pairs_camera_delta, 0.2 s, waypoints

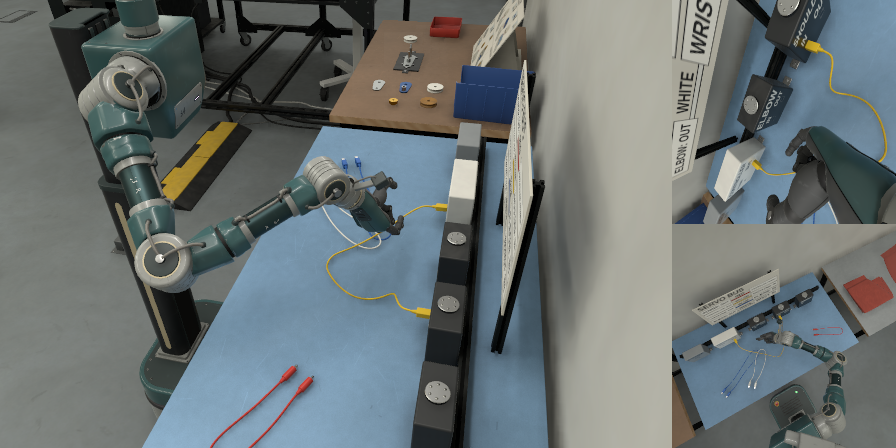R 134 -46 1145, 59 -32 74, 24 95 22, 39, tips 15 9 118, 15 82 117, 6 44 74, -10 40 66, -22 39 60. Base. Camera 845, -3 -78 -63

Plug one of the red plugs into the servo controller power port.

position x=-36 y=+39 z=-33 rotation rx=-10.2 ry=-1.9 rz=-5.9 grip=-13 thumb thumb_x=+1 thumb_y=+10 thumb_z=-12 index index_x=+1 index_y=-9 index_z=-9 middle middle_x=+0 middle_y=+0 middle_z=+0 ring ring_x=+0 ring_y=+0 ring_z=+0 little little_x=+0 little_y=+0 little_z=+0 | base forward=+0 left=+0 turn_left=+0.0
